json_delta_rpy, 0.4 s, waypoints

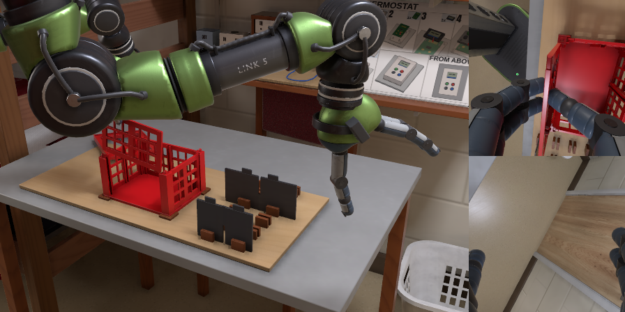R 592 -319 279, 59 -11 -80, 79 -15 60, 126, tips 0 -75 146, 12 74 147, -12 74 147. L 303 238 232, -20 -4 -98, 78 60 -19, 0, tips 0 8 144, 12 -8 147, -12 -8 147. Base. Camera 122 -867 626, 35 84 -41, 92 -39 -1

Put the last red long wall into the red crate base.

{"right": {"position": {"x": -0.2, "y": 0.0, "z": 0.2}, "index": {"index_x": 0.0, "index_y": -0.1, "index_z": 0.0}, "middle": {"middle_x": 0.0, "middle_y": -0.1, "middle_z": 0.0}}, "left": {"position": {"x": -1.4, "y": 2.3, "z": -6.3}, "rotation": {"roll": -1.1, "pitch": -1.2, "yaw": 0.0}, "thumb": {"thumb_x": 0.0, "thumb_y": -23.1, "thumb_z": -13.0}, "index": {"index_x": 0.0, "index_y": 21.9, "index_z": -12.0}, "middle": {"middle_x": 0.0, "middle_y": 22.0, "middle_z": -12.0}}, "base": {"forward": 0.0, "left": 0.1, "turn_left": 0.0}}
